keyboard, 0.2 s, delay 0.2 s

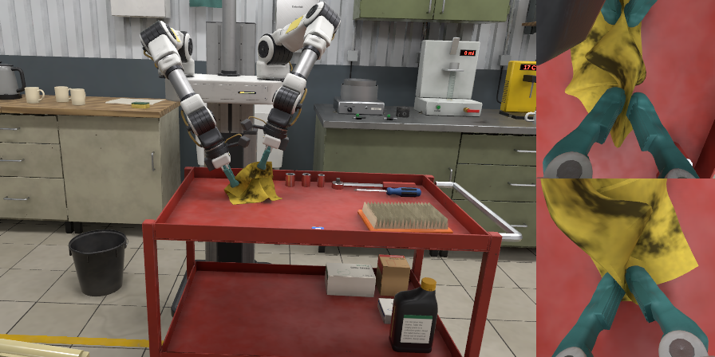R -88 383 1223, 45 89 4, 10 0 -100, 2. L -7 333 1240, -32 95 1, 3 0 100, 2. Camera 1252, 1 29 96, 100 -3 0

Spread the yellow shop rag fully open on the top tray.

R> a2 r24 w21 e1 j6 x2 L> d3 r9 w15 x2
